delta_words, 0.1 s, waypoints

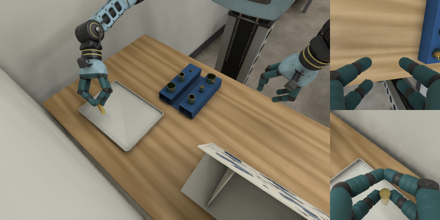R -240 469 353, 5 61 -79, -100 0 -6, 0, tips 18 -6 127, 19 4 127, -19 13 130, -19 -13 130. L 311 437 364, -20 97 16, -74 -26 62, 36, tips 19 27 132, 19 -26 131, -19 -26 131, -19 26 132. Base. Camera 594, -3 83 56, 100 3 0

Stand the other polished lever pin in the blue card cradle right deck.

R right 60 up 40 away 30 ccw 8t500516491i500476484m500465477r500535477 L right 0 close 1i500500500m500500499r500501499 B500500500
